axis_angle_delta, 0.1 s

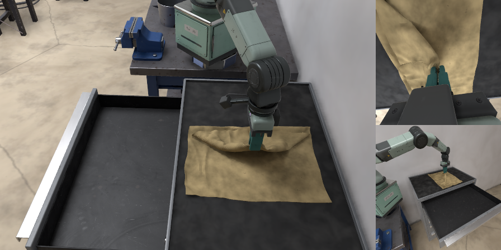R 533 -386 189, 0 0 -100, 74 -68 0, 7. Camera 885 -938 850, -55 48 -68, 67 75 0

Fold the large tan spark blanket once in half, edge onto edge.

position: 0.5 -0.4 -0.2; rotation: -0.50 -0.86 0.01 1.3; gripper: 0.5
